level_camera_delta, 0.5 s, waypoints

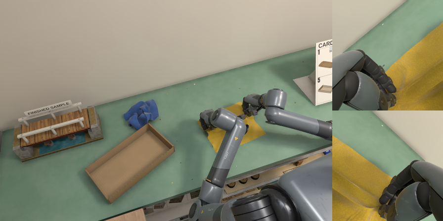R 316 989 774, 0 100 0, -39 0 92, 0, tips 17 39 122, 24 55 124, 6 55 124, -13 51 121. L 136 989 704, 0 100 0, 36 0 -93, 0, tips 17 -40 122, 24 -55 124, 6 -55 124, -13 -51 121. Camera 1027, -5 77 63, 100 7 0

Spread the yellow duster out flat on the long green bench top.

R501455497500500500500t501510496i499493498m500498499r500501500 L501455498501500501500t502488496i499509497m500504499r500501500
